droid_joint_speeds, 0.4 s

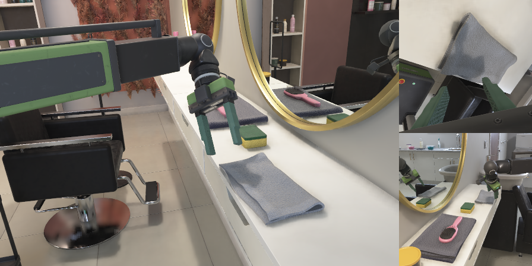R joints -33 143 -36 -108 161, 616 197 70, 4 -64 -77, 71 -53 47, 62. Torso joints 667. Camera 429 -452 358, 19 91 -36, 97 -22 -5

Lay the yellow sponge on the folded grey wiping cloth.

[-0.06, 0.110, 0.00, -0.06, -0.62, 0.38, 0.000]
